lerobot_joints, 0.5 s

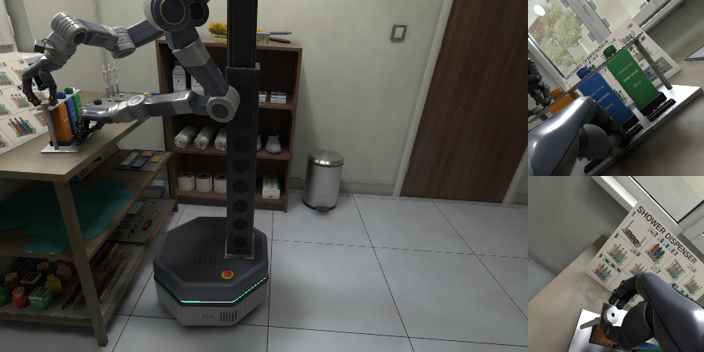R joints -21 68 -70 68 24 -95 82, 482 173 929, 1 0 -100, 100 -6 1, 29, tips 14 24 124, 24 67 125, 5 68 125, -10 42 56, -22 42 51. L joints 29 -28 -44 98 -86 -15 70, 438 51 790, 58 -2 -82, -82 2 -58, 0, tips 13 -48 122, 22 -49 125, 3 -51 126, -12 -46 121, -28 -49 110. Torso joints 577. Base. Camera -144 1173 1199, -5 -89 -45, -100 3 5
{"right_j1.pos": -20.7, "right_j2.pos": 68.1, "right_j3.pos": -69.9, "right_j4.pos": 68.1, "right_j5.pos": 24.3, "right_j6.pos": -94.7, "right_j7.pos": 81.6, "right_grip.pos": 30, "right_thumb_x.pos": 13.6, "right_thumb_y.pos": 23.5, "right_thumb_z.pos": 124.3, "right_index_x.pos": 24.1, "right_index_y.pos": 67.5, "right_index_z.pos": 125.3, "right_middle_x.pos": 5.5, "right_middle_y.pos": 67.8, "right_middle_z.pos": 125.1, "right_ring_x.pos": -9.7, "right_ring_y.pos": 42.3, "right_ring_z.pos": 56.4, "right_little_x.pos": -21.6, "right_little_y.pos": 41.6, "right_little_z.pos": 51.4, "left_j1.pos": 28.8, "left_j2.pos": -28.2, "left_j3.pos": -44.0, "left_j4.pos": 98.1, "left_j5.pos": -86.0, "left_j6.pos": -14.7, "left_j7.pos": 70.5, "left_grip.pos": 0, "left_thumb_x.pos": 12.8, "left_thumb_y.pos": -48.3, "left_thumb_z.pos": 121.6, "left_index_x.pos": 22.3, "left_index_y.pos": -49.2, "left_index_z.pos": 125.3, "left_middle_x.pos": 3.3, "left_middle_y.pos": -51.1, "left_middle_z.pos": 126.2, "left_ring_x.pos": -12.3, "left_ring_y.pos": -45.7, "left_ring_z.pos": 120.7, "left_little_x.pos": -28.0, "left_little_y.pos": -49.3, "left_little_z.pos": 109.5, "t1.pos": 577.2, "forward.pos": 0.0, "left.pos": 0.0, "turn_left.pos": 0.0}

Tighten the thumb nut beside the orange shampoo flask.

{"right_j1.pos": -2.8, "right_j2.pos": 67.9, "right_j3.pos": -73.7, "right_j4.pos": 74.9, "right_j5.pos": 52.7, "right_j6.pos": -63.7, "right_j7.pos": 19.4, "right_grip.pos": 39, "right_thumb_x.pos": 14.6, "right_thumb_y.pos": 20.5, "right_thumb_z.pos": 124.3, "right_index_x.pos": 24.2, "right_index_y.pos": 72.4, "right_index_z.pos": 125.3, "right_middle_x.pos": 6.5, "right_middle_y.pos": 72.8, "right_middle_z.pos": 125.1, "right_ring_x.pos": -9.6, "right_ring_y.pos": 40.3, "right_ring_z.pos": 64.5, "right_little_x.pos": -21.3, "right_little_y.pos": 39.7, "right_little_z.pos": 58.3, "left_j1.pos": 28.9, "left_j2.pos": -28.0, "left_j3.pos": -43.9, "left_j4.pos": 97.3, "left_j5.pos": -86.5, "left_j6.pos": -14.8, "left_j7.pos": 71.2, "left_grip.pos": 0, "left_thumb_x.pos": 15.5, "left_thumb_y.pos": -47.1, "left_thumb_z.pos": 122.3, "left_index_x.pos": 20.9, "left_index_y.pos": -43.4, "left_index_z.pos": 123.7, "left_middle_x.pos": 4.0, "left_middle_y.pos": -46.9, "left_middle_z.pos": 124.2, "left_ring_x.pos": -12.3, "left_ring_y.pos": -45.8, "left_ring_z.pos": 120.7, "left_little_x.pos": -28.0, "left_little_y.pos": -49.2, "left_little_z.pos": 109.5, "t1.pos": 578.0, "forward.pos": -0.1, "left.pos": -0.1, "turn_left.pos": 0.0}
